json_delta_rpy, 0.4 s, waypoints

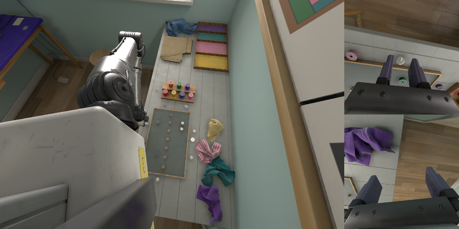R 293 -322 149, 0 0 -100, 0 -100 0, 94. L 25 331 51, 0 0 -100, 32 95 0, 34. Head 79 69. Camera 171 55 814, 7 35 -93, 98 -20 0

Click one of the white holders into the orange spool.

{"right": {"position": {"x": 0.1, "y": 0.3, "z": 0.0}}, "left": {"position": {"x": -0.7, "y": -0.2, "z": -19.7}, "rotation": {"roll": 0.1, "pitch": 0.0, "yaw": -1.2}}}
